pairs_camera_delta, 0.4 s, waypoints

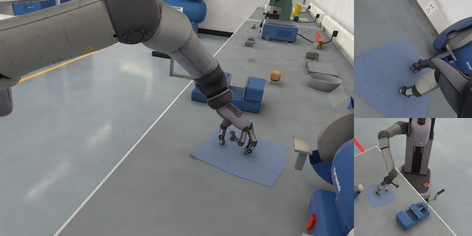R 146 69 743, -8 89 46, 88 28 -38, 50, tips 13 8 105, 20 71 105, 5 71 105, -9 34 56. Camera 1197, 8 -89 -45

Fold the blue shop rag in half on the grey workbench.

position x=-56 y=-7 z=+14 rotation rx=+0.3 ry=-3.6 rz=-1.6 grip=+1 thumb thumb_x=+0 thumb_y=+0 thumb_z=+0 index index_x=+0 index_y=+0 index_z=+0 middle middle_x=+1 middle_y=+0 middle_z=+1 ring ring_x=+0 ring_y=+0 ring_z=+0
